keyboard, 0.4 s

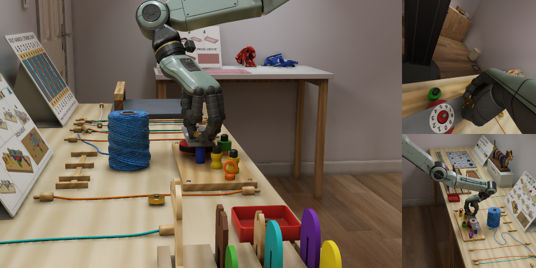R 0 236 1103, 0 100 0, 71 0 -71, 19, tips 19 37 148, 31 76 149, 7 74 149, -13 49 76. Camera 318, 0 21 98, 100 -1 0

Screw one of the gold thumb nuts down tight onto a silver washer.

> d1 e20 x15 thumb 1 5 -2 index 0 -4 -1 middle 0 -3 -1 ring 0 1 -4
